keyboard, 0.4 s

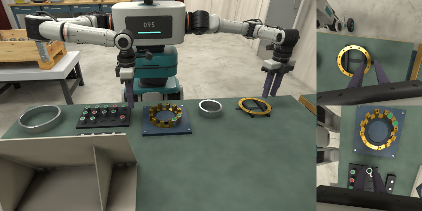R -123 450 720, -1 100 0, 5 1 -100, 21. L 505 477 812, 0 100 0, 95 0 30, 34. Base. Camera 1405, -1 55 84, 100 2 0

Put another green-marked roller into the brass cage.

R> d73 r3 s36 x21
